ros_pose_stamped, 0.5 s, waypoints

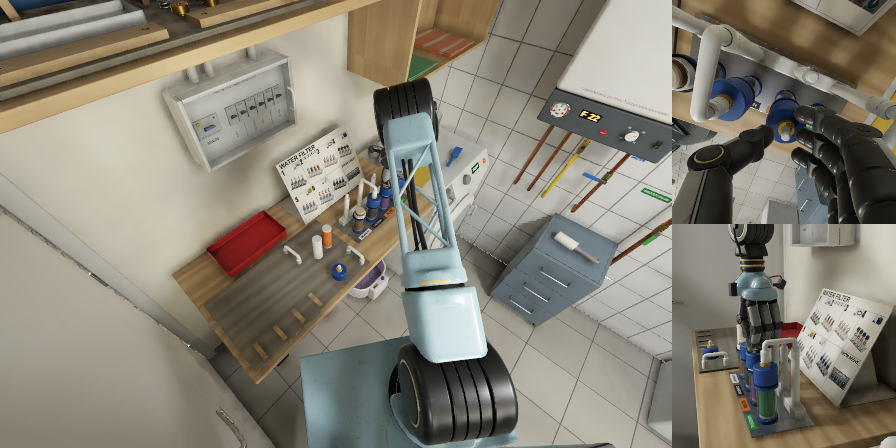R 876 -206 187, 0 0 -100, 82 -57 0, 25, tips 0 -24 176, 30 21 178, 0 25 178, -30 21 178. Camera 14 189 1045, 61 -12 -78, -19 -98 0
pose: {position: {x: 0.8759, y: -0.2055, z: 0.1867}, orientation: {x: -0.887, y: -0.462, z: 0.002, w: 0.001}}
gripper: {position: 0.0252}
thumb: {thumb_x: 0.0000, thumb_y: -0.0237, thumb_z: 0.1760}
index: {index_x: 0.0303, index_y: 0.0211, index_z: 0.1782}
middle: {middle_x: 0.0000, middle_y: 0.0248, middle_z: 0.1782}
ring: {ring_x: -0.0303, ring_y: 0.0213, ring_z: 0.1781}

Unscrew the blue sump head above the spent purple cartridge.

pose: {position: {x: 0.8788, y: -0.2037, z: 0.1861}, orientation: {x: -1.000, y: -0.010, z: 0.002, w: -0.002}}
gripper: {position: 0.0223}
thumb: {thumb_x: 0.0000, thumb_y: -0.0236, thumb_z: 0.1761}
index: {index_x: 0.0303, index_y: 0.0208, index_z: 0.1782}
middle: {middle_x: 0.0000, middle_y: 0.0235, middle_z: 0.1782}
ring: {ring_x: -0.0303, ring_y: 0.0211, ring_z: 0.1784}
